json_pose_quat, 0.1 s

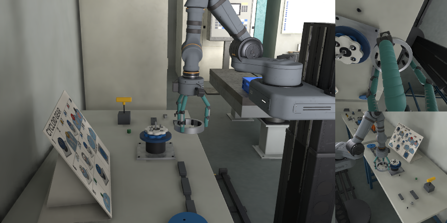R 384 -75 103, 0 1 -100, -50 -86 -1, 120. Base. Camera 559 1097 532, -7 -95 -30, -100 7 2
{"arm": {"position": [0.384, -0.075, 0.103], "rotation": [0.005, -0.965, 0.261, 0.001], "gripper": 0.120}, "base": [0.000, 0.000, 0.000]}

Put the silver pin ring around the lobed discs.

{"arm": {"position": [0.388, -0.078, 0.135], "rotation": [0.000, -0.965, 0.262, 0.002], "gripper": 0.114}}
